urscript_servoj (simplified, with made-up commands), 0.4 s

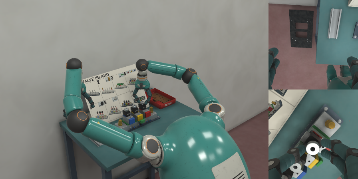R joints 131 55 -67 88 106 -106 -156, 530 -100 131, 0 1 -100, -74 -67 0, 28, tips 0 -23 146, 12 22 147, -12 22 147. L joints 169 86 -104 84 -61 115 -57, 470 346 261, 0 0 -100, 0 -100 0, 126, tips 0 75 145, 12 -74 147, -12 -74 147. Torso joints 322. Base. Camera -750 920 1007, 72 -54 -44, -61 -79 -3
right: servoj([2.2893, 0.9630, -1.1626, 1.5323, 1.8475, -1.8582, -2.7281])
right: rq_move(199)
right: set_thumb([0.000, -0.023, 0.146])
right: set_index([0.012, 0.022, 0.147])
right: set_middle([-0.012, 0.022, 0.147])
left: servoj([2.9442, 1.5066, -1.8192, 1.4692, -1.0585, 2.0123, -0.9920])
left: rq_move(0)
left: set_thumb([0.000, 0.075, 0.145])
left: set_index([0.012, -0.074, 0.147])
left: set_middle([-0.012, -0.074, 0.147])
set_torso([0.322])
set_base([0.000, 0.000, 0.0000])

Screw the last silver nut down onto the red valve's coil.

right: servoj([2.2906, 0.9634, -1.1641, 1.5321, 1.8479, -1.8562, -2.6987])
right: rq_move(217)
right: set_thumb([0.000, -0.018, 0.145])
right: set_index([0.012, 0.017, 0.147])
right: set_middle([-0.012, 0.017, 0.147])
set_base([0.000, 0.000, -0.0001])
